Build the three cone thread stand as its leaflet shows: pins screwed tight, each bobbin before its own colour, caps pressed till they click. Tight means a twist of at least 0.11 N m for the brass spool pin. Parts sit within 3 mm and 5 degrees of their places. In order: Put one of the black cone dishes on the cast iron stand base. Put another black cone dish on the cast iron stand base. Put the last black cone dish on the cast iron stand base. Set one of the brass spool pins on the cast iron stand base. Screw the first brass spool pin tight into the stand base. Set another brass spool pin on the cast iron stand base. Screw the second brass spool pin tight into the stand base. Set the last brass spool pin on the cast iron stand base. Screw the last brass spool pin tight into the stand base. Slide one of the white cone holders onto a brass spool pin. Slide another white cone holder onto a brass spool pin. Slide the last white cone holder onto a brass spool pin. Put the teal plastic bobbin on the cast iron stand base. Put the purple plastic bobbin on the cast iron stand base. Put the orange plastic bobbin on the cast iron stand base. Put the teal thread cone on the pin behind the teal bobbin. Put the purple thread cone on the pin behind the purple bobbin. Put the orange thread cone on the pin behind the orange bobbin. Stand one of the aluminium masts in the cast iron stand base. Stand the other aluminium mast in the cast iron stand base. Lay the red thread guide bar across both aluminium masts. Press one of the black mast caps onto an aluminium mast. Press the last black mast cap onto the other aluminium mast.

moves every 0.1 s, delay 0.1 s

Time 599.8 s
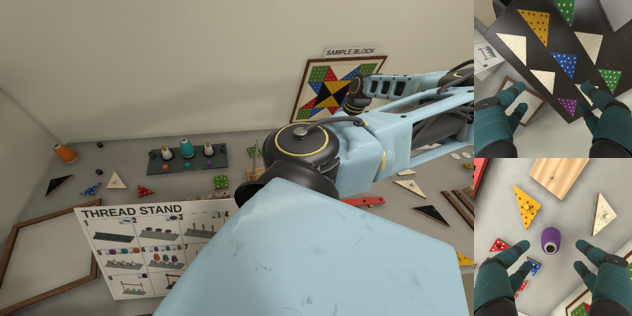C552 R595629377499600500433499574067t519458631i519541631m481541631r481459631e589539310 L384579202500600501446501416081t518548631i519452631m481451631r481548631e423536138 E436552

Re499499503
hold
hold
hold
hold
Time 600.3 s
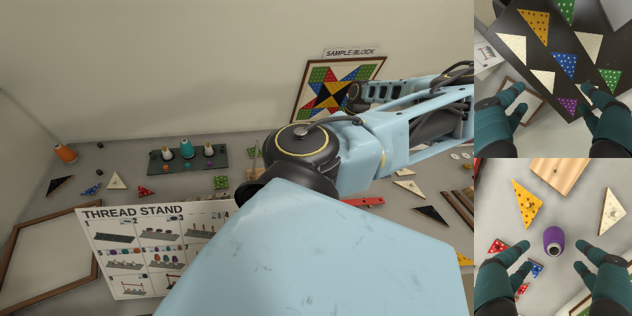C552 R596632377500600500433500575067t519458631i519541631m481541631r481459631e589539311 L384580202500600501446500416081t518548631i519452631m481451631r481548631e423536138 E436552

R500499500
hold
R500501500 Le500505501
R500504500
R500509499
R500513499
R500518499t500502500i500496500m500495500r500504500
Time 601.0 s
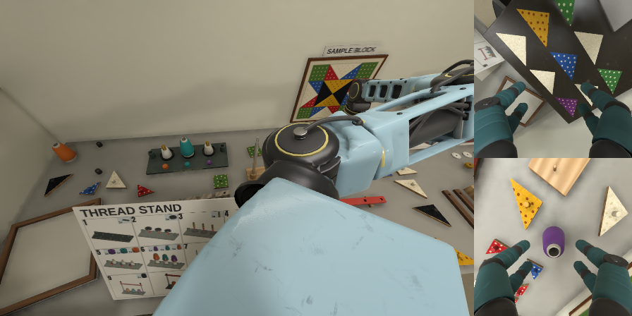C552 R596632377500600500433500575067t519458631i519541631m481541631r481459631e589540311 L384578202500600501446500416081t518548631i519452631m481451631r481548631e423536138 E436552

R499520500t500507500i500490500m500489500r500511500
R499521500t500503500i500496500m500495500r500505500
R499519500i500501500m500501500r500499500
R499516500i500503500
R499512500
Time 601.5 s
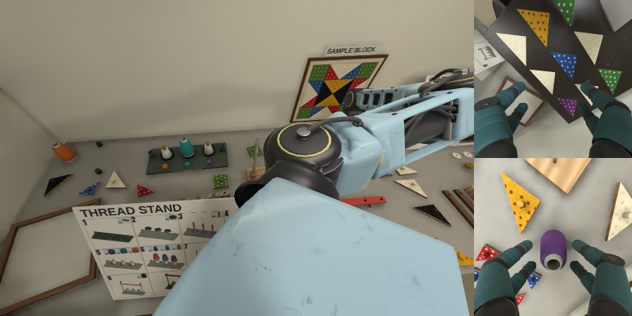C552 R596640377499600500434500575059t519462631i519537631m481537631r481463631e589544313 L384578202500600501446501416081t518548631i519452631m481451631r481548631e423536138 E436552

R499508499
hold
R500502499
hold
Rt500505500i500495500m500495500r500505500
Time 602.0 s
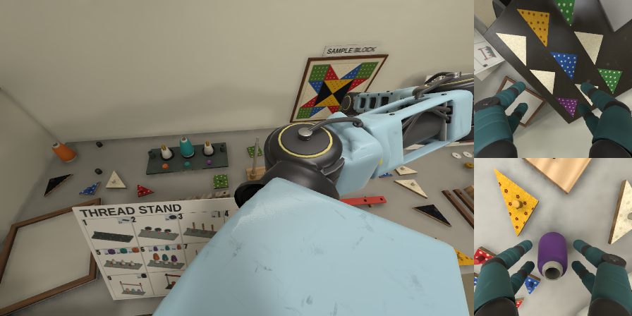C552 R596642377499600500433500575060t519462631i519538631m481538631r481462631e588545314 L384578202500600501446500416081t518548631i519452631m481451631r481548631e423536138 E436552

hold
Rt500505500i500495500m500495500r500505500
Rt500505500i500495500m500495500r500505500
Rt500505500i500495500m500495500r500505500
Rt500505500i500495500m500495500r500505500
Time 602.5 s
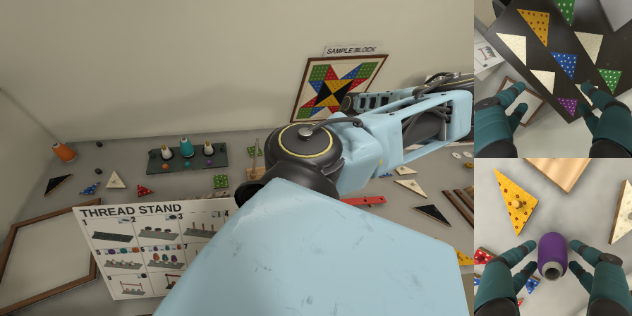C552 R596643377500600500433500575045t519470631i519531631m481531631r481469631e588545314 L384578202500600501446500416081t518548631i519452631m481451631r481548631e423536138 E436552

Rt500506500i500494500m500495500r500505500
Rt500506500i500494500m500495500r500505500
Rt500506500i500494500m500495500r500505500
Rt500506500i500494500m500495500r500505500
Rt500506500i500494500m500495500r500505500
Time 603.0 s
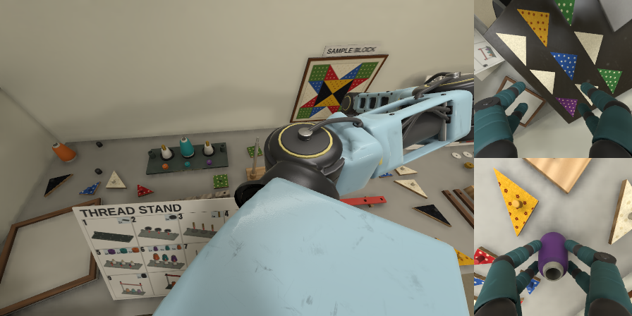C552 R596642377500600500433500575029t519478631i519523632m481524631r481476631e588545314 L384578202500600501446500416081t518548631i519452631m481451631r481548631e423536138 E436552

Rt500500499i500499499m500495500r500505500
Rm500499500r500505500
Rt500506498i500491497m500494498r500506498
Rt500513497i500482495m500485495r500515495
Rt500516495i500477492m500479492r500521492
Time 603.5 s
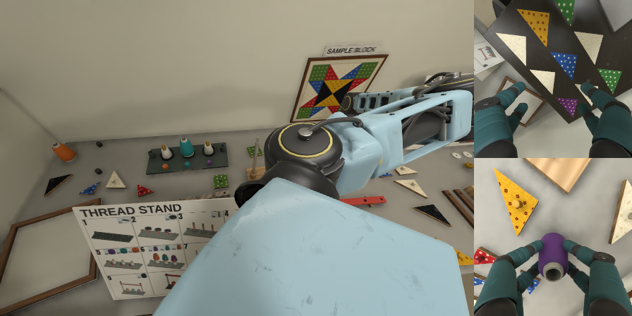C552 R596643377500600500433500575024t519481631i519521631m481521631r481479631e588545314 L384578202500600501446500416081t518548631i519452631m481451631r481548631e423536138 E436552

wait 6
R500498499
R499496499
R500493499
R500490499
R500487499
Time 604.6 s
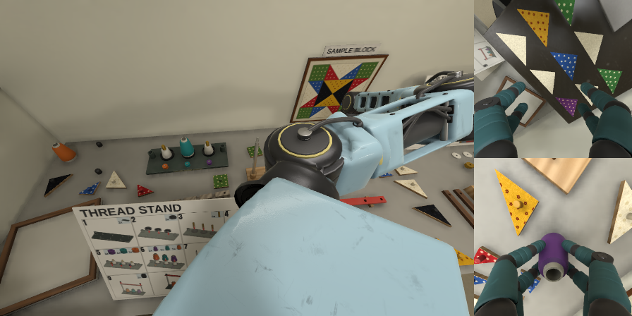C552 R596641377500600500433500575022t519482630i519520631m481520630r481480631e589544313 L384578202500600501446500416081t518548631i519452631m481451631r481548631e423536138 E436552

R500486499
R500487498t500514495i500477491m500480492r500520492
R501488499t500516494i500474489m500477491r500523490
R500490499t499517493i500471487m500474489r500526488
R500492499t499518492i500470486m500473488r500527487
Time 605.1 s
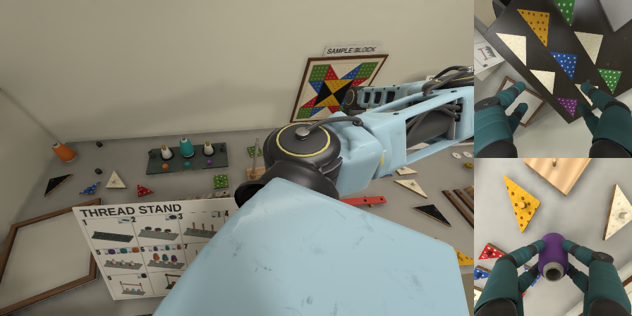C552 R596636377500600500433500575021t519483630i519520631m481520630r481480631e589541312 L384578202500600501446500416081t518548631i519452631m481451631r481548631e423536138 E436552

Rm500474488
hold
hold
hold
R497493501
R493487503
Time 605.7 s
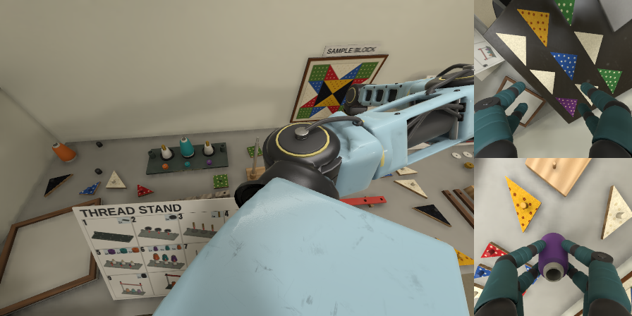C552 R595635377500600500433500575021t519483630i519520631m481520630r481481631e589541311 L384578202500600501446500416081t518548631i519452631m481451631r481548631e423536138 E436552

R488477507
R483470510
R475467511
R468468511500501501500
R459476509
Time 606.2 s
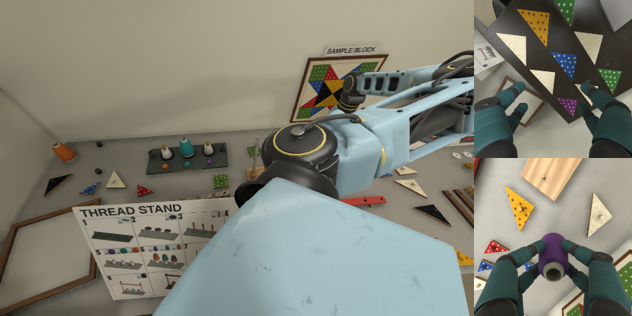C552 R588625380500600500434500575021t519483630i519520631m481520630r481481630e588535312 L384578202500600501446500416081t518548631i519452631m481451631r481548631e423536138 E436552

R452483507500502501500
R447490505500502500500
R445493504500503500500
R445494503
R446494503500503501500
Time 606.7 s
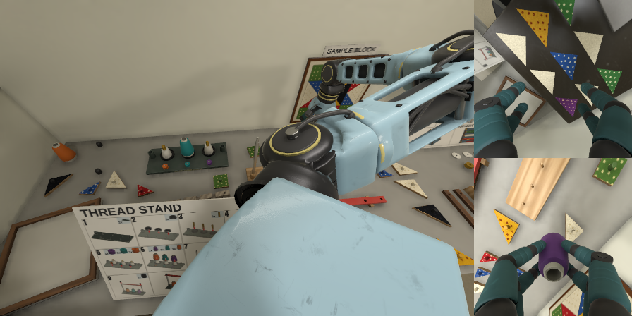C552 R569620383500600500436500577021t519483630i519520631m481520630r481481630e585530316 L384578202500600501446500416081t518548631i519452631m481451631r481548631e423536138 E436552

R444494503500503501500
R443495503
R443495503500503501500
R443495503
R443495502500502501500
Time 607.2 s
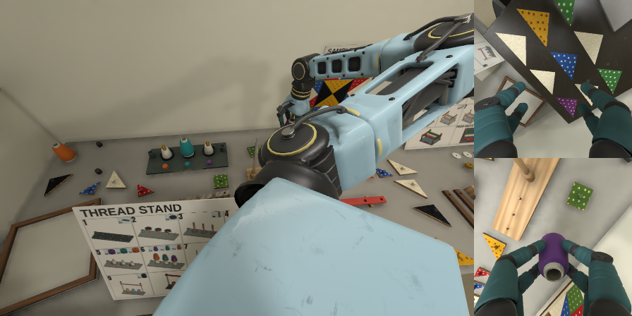C552 R547618384500600500439500579021t519483630i519520631m481520630r481481630e580529323 L384578202500600501446500416081t518548631i519452631m481451631r481548631e423536138 E436552

R444496501500502500500
R443498499
R444499498
R444499496501500501500i501470485m501474488r501526488
R444498495
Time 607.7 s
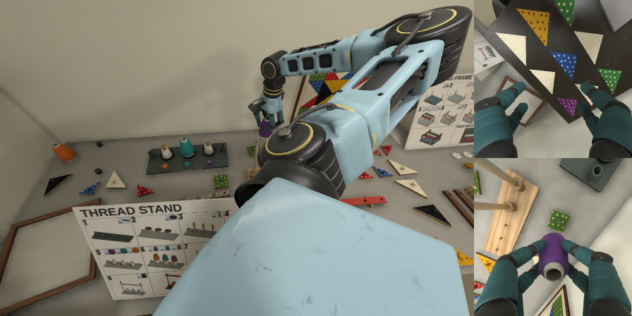C552 R525617384500600500440500580021t519483630i519520631m481520630r481481630e574532333 L384578202500600501446500416081t518548631i519452631m481451631r481548631e424536138 E436552

R444498495t499512496i501478491m501482493r501518493
R444498495i501478491m501482493r501518493
R444499496i501478490m501482493r501518493
R445500496i501478490m501482493r501518493
R444500496t499514495i501475489m501479492r501521492
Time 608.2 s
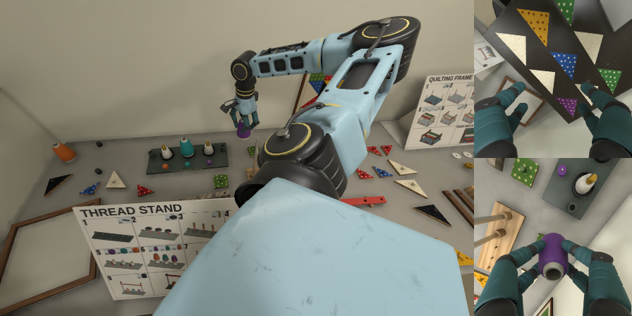C552 R503617382500600501440499580021t519482630i519520631m481520630r481480630e565538343 L384578202500600501446500416081t518548631i519452631m481451631r481548631e424536138 E436552

R443500496t499516493i501473487m501477490r501524490
R443499495t499513495i501478491m501482493r501518493
R444500495i501477490m501481493r501519493
R447502495t499515494i501474488m501478491r501522491
R451505494t499517493i501472486m501475489r501525489
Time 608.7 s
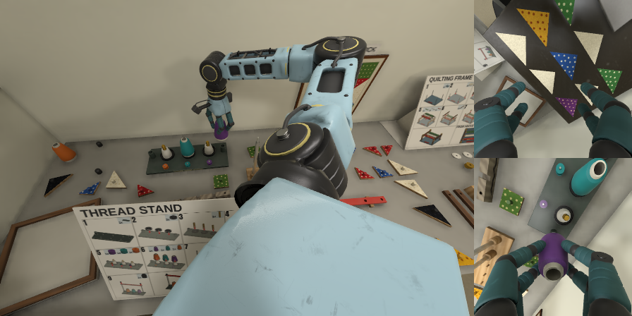C552 R481617380500600500440499580021t519483630i519519631m481520630r481480630e552548351 L384578202500600501446500416081t518548631i519452631m481451631r481548631e424536138 E436552

R462511495t499518492i501470485m501474488r501526488
R473516496i501471485m501474488r501526488
R486518497i501471485m501474488r501526488
R495516498
R499511499
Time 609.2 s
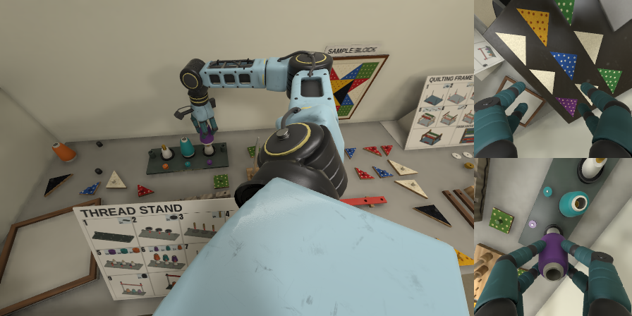C552 R471623379500600501440499580020t519483630i519519630m481519630r481481630e543555354 L384578202500600501446501416081t518548631i519452631m481451631r481548631e424536137 E436552

Rt499512496i501478491m501482493r501518493
R501502499i501479491m501483493r501518493
Ri501478491m501482494r501518494
Ri501478491m501482493r501518493
Ri501479491m501482493r501518493
Ri501479491m501482493r501518493
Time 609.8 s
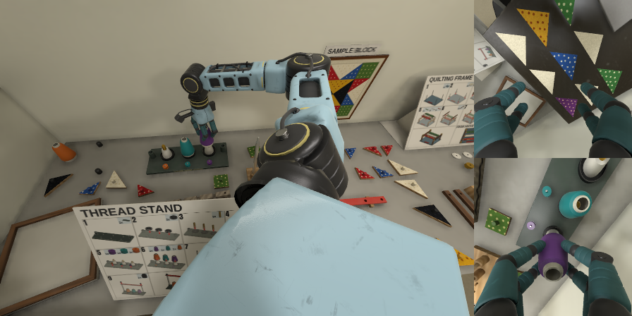C552 R471625379499600501440499580021t519482630i519519630m481520630r481480631e543556354 L384578202500600501446501416081t518548631i519452631m481451631r481548631e424536138 E436552

Ri501479491m501483493r501518493
R501500499i501479491m501483493r501518493
R501501499i501479491m501482493r501518493
R501504499i501479491m501483493r501518493
R501506499i501479491m501483493r501518493
R501509500i501479491m501483493r501518493
R502512500i501479491m501483493r501518493
R502514500i501479491m501483493r501518493
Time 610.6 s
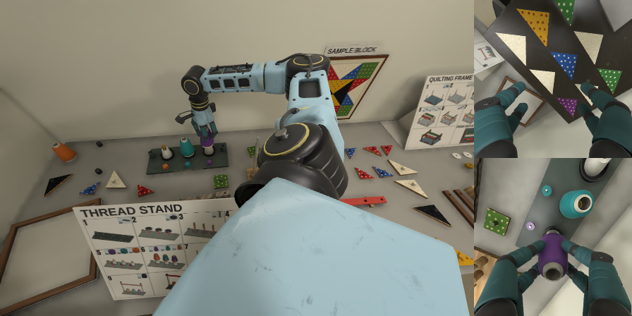C552 R471627379499600501440499580021t519482630i519519630m481519630r481480631e543556354 L384578202500600501446501416081t518548631i519452631m481451631r481548631e424536138 E436552

R502515500i501479491m501483493r501518493
R501514500i501479491m501483493r501518493
R501513500i501479491m501483493r501518493
R500512500i501479491m501483493r501518493
R501510499i501479491m501483494r501518493
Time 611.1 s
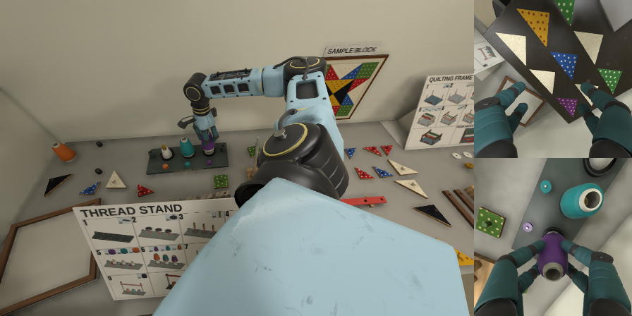C552 R471633379499600501440499580021t519482630i519519630m481519630r481480631e542558354 L384578202500600501446501416081t518548631i519452631m481451631r481548631e424536137 E436552

R501508499i501479491m501483494r501518493
R502506499i501479491m501483493r501518493
Ri501479491m501483493r501518493
R501502499t499513495i501479491m501483493r501518493
Ri501479491m501483493r501518493
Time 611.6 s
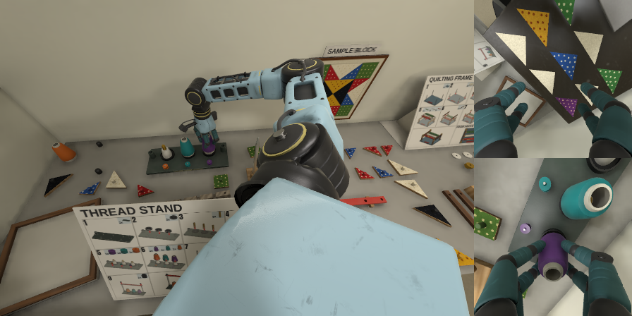C552 R471636379499600501440499580021t519482630i519519630m481519630r481480631e541559354 L384578202500600501446501416081t518548631i519452631m481451631r481548631e424536138 E436552

Ri501479491m501483494r501518494
Ri501479491m501483494r501518494
Ri501479491m501483493r501518493
Ri501479491m501483493r501518493
Ri501479491m501483493r501518493
Ri501479491m501483494r501518493
R501498498i501479491m501483494r501518493
Ri501479491m501483494r501518493
Ri501479491m501483493r501518493
R501499499i501479491m501483493r501518493
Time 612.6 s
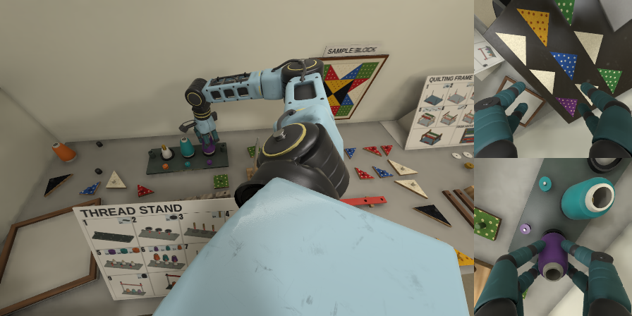C552 R471636379499600501440499580021t519482630i519519630m481520631r481480631e541558354 L384578202500600501446501416081t518548631i519452631m481451631r481548631e424536138 E436552

Ri501479491m501483493r501518493
Ri501479491m501483494r501518493
Ri501479491m501483494r501518493
Ri501479491m501483494r501518493
Ri501479491m501483494r501518494
R501500499i501479491m501483494r501518494
R500501499i501479491m501483494r501518494
R500502499i501479491m501483494r501518493
R500503499i501479491m501483494r501518493
R501503499i501479491m501483494r501518493
R501503499i501479491m501483494r501518493
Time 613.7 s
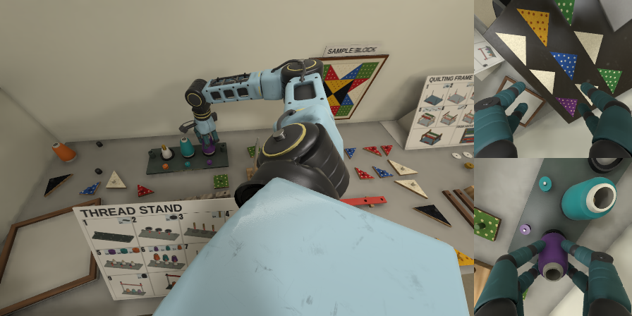C552 R471637379499600501440499580021t519482630i519519630m481520631r481480631e541559354 L384578202500600501446501416081t518548631i519452631m481451631r481548631e424536138 E436552

R501503499i501479491m501483493r501518493e497498501
Ri501479491m501483493r501518493
R500501499i501479491m501483494r501518493
Ri501478491m501483494r501518494
R500502499t499514494i501477490m501481493r501519493
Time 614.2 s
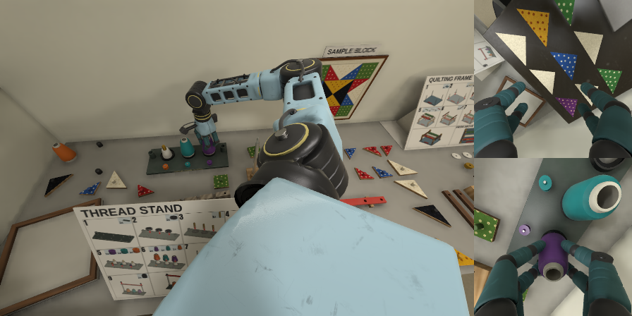C552 R471638379499600501440499580021t519483630i519519630m481520631r481480631e540559355 L384578202500600501446501416081t518548631i519452631m481451631r481548631e424536138 E436552

Rt499516493i501474488m501478491r501522491
Rt500518492i501472486m501475489r501525489
Ri501471485m501474488r501526488
Ri501471485m501474488r501526488
Rt499518492i501471485m501474488r501525489
Ri501471485m501475488r501525489
Rt499514494i501477490m501480492r501519492
Rt500505498i500492497m500493498r500507498
R501501499t500499500i500501500m500501500r500499500
R501500499t500497500i500503500m500503500r500497500
R501499499t500495500i500505500m500505500r500495500
Rt500484501i500515500m500515500r500485500
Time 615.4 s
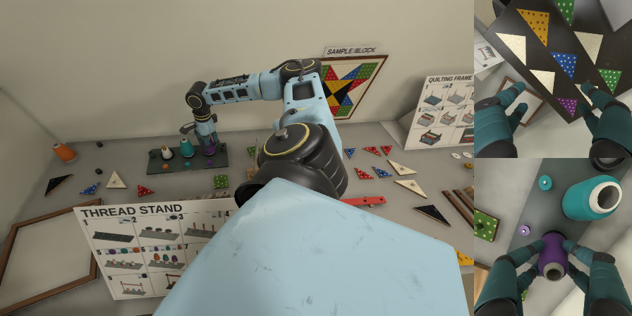C552 R471638379499600501440499580027t519479630i519523631m481523631r481477631e540559355 L384578202500600501446501416081t518548631i519452631m481451631r481548631e424536138 E436552

Rt499483501i500515500m500516500r500486500
R501498499t499489500i500509500m500510500r500491500
Rt500497500m500503500r500497500
Rm500499500
hold
R501498500
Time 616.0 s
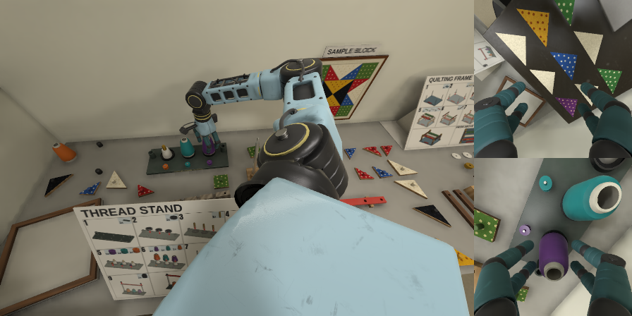C552 R471638379499600501440499580054t519465631i519535631m481535631r481465631e541558355 L384578202500600501446501416081t518548631i519452631m481451631r481548631e424536137 E436552

R501491499
R501482499
R500469498
R499459497t500501500i500498500m500498500r500502500
R498453494500497500500i500499500m500499500r500501500
R497453490500493500500
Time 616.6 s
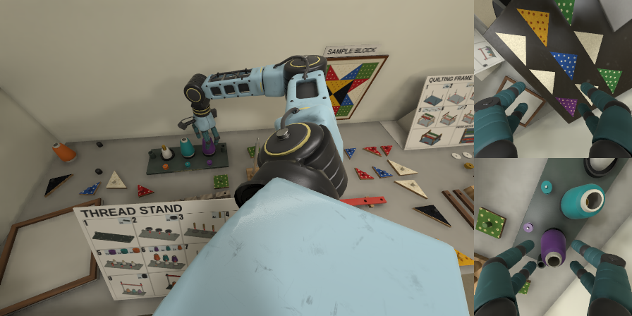C552 R471629378499600501440498580053t519465631i519534631m481534631r481466631e543555354 L384578202500600501446500416081t518548631i519452631m481451631r481548631e424536137 E436552

R497459487499487499500t500504500i500494500m500494500r500506500
R496466485500481499500t499500500i500499500m500499500r500501500
R495472484500478499500t500505499i500493499m500493499r500507499
R493474482500476500500t500501500i500499500m500499500r500501500
R493476480499476500500m500500501r500499500
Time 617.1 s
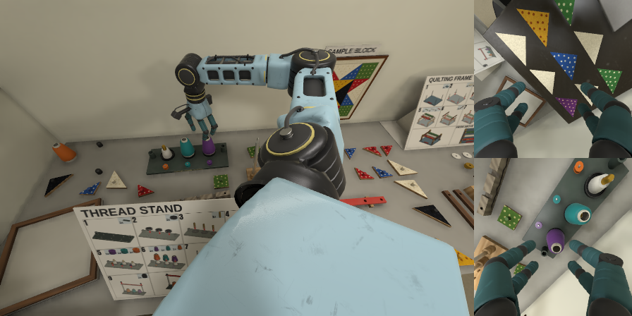C552 R469614374499600501425498566045t519469630i519530630m481530631r481470631e544553354 L384578202500600501446501416081t518548631i519452631m481451631r481548631e424536138 E436552

R493476478499476500500t500500501i500500501m500500501r500500501
R493476477499476500500i500500501m500501500r500499500
R494476477500476500500i500499500m500499500r500501500
R494476477500475500500t500504499i500494499m500493499r500507499
R495477477500475499500t500501500i500499500m500499500r500501500
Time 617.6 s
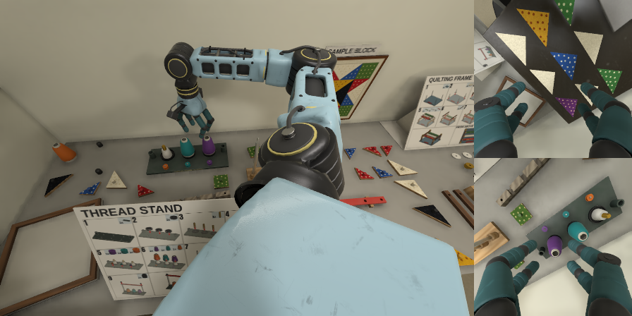C552 R466605365499600500408499539044t519469631i519529631m481530631r481470631e543552354 L384578202500600501446500416081t518548631i519452631m481451631r481548631e424536138 E436552

R495477477500475499500t500505499i500494499m500494499r500506499
R494476478500476500500t500501500i500500501m500499500r500500501
R494476478500476500500t500504499i500494499m500494499r500506499
R494476478499476500500t500500501i500500501m500500501r500500501
R494477478499476500500i500501500m500502500r500499500
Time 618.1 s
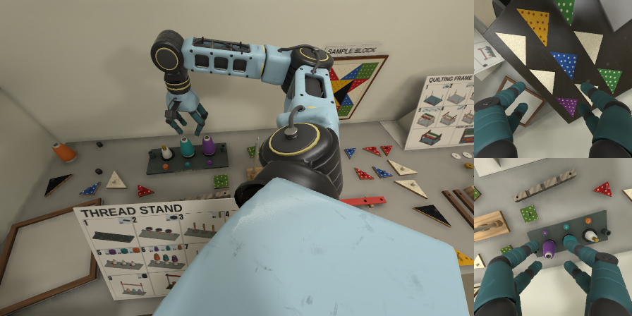C552 R464596356499600501400499507034t519474630i519524631m481524630r481476631e540553355 L384578202500600501446501416081t518548631i519452631m481451631r481548631e424536138 E436552

R494478479499477500500t500500501m500502501
R494481482500480500500t500501500i500501500m500501500r500499500
R495483484500483499500
R496487488500486500500
R497490491500490500500
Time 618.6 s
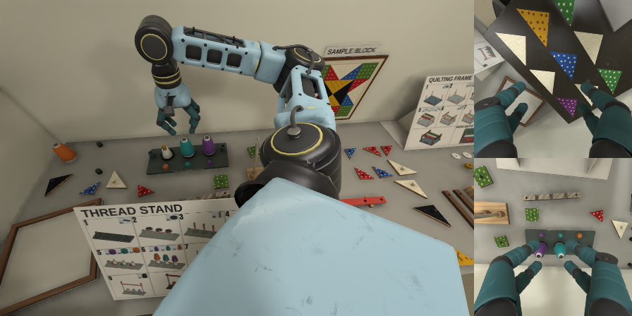C552 R462588349499600500402499479035t519474631i519526631m481526631r481474631e536553356 L384578202500600501446501416081t518548631i519452631m481451631r481548631e424536138 E436552

R499494495500493500500
hold
hold
hold
hold
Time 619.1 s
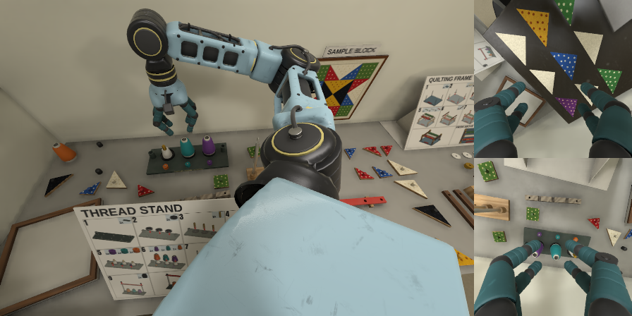C552 R461586347499600500404499471035t519474631i519526631m481526631r481474631e535553356 L384578202500600501446501416081t518548631i519452631m481451631r481548631e424536138 E436552

B500500498
B501499490
B503498479
B505497467
B507496457
B509495447
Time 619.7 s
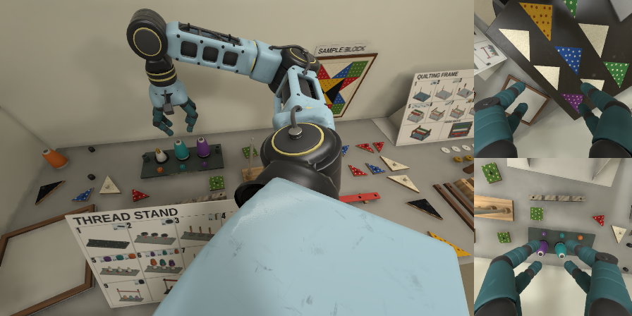C552 R461586347499600500404499471035t519474631i519526631m481526631r481474631e536554357 L384578202500600501446501416081t518548631i519452631m481451631r481548631e422536140 E436552

B510495438
R501499500 B510494431
B511493425
B512492420
B513492417
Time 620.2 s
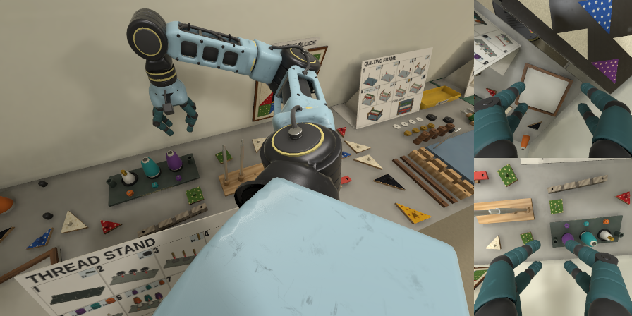C552 R461586347499600500404499471035t519474631i519526631m481526631r481474631e538553357 L384578202500600501446501416081t518548631i519452631m481451631r481548631e421536141 E436552

B513492416
B512492417
B512493419
B511493422
B511493427
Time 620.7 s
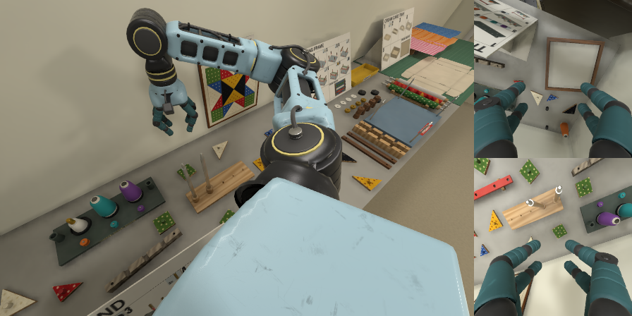C552 R461586347499600500404499471035t519474631i519526631m481526631r481474631e538553356 L384578202500600501446500416081t518548631i519452631m481451631r481548631e421536140 E436552

B510494435
B509495443
B507496452
B506497462
B504498473
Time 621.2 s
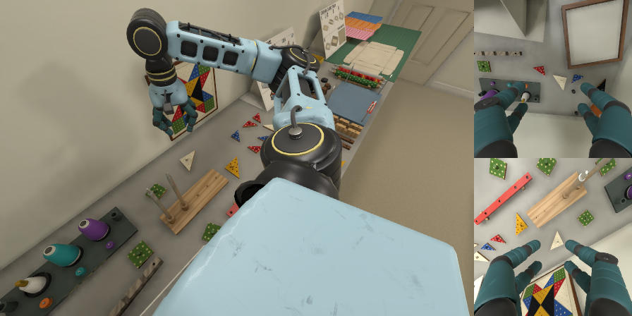C552 R461586347499600499404499471035t519474631i519526631m481526631r481474631e536553356 L384578202500600501446500416081t518548631i519452631m481451631r481548631e423536138 E436552

B502498485
B502501491
B506509482
B512518465
B517525451
